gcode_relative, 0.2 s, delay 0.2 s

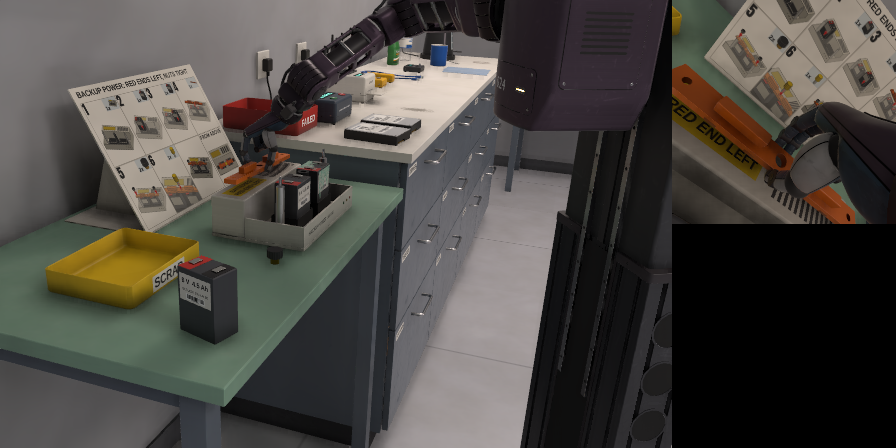R 433 -444 110, 0 1 -100, 86 -51 -1, 21, tips 12 23 104, 20 57 105, 6 56 105, -8 36 47, -18 35 43. Base. Camera 548 866 484, -19 -92 -35, -98 19 4

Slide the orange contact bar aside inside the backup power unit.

G91 G1 X-0.2 Y0.1 Z-1.7 A0.0 B0.0 C0.0 S6.0
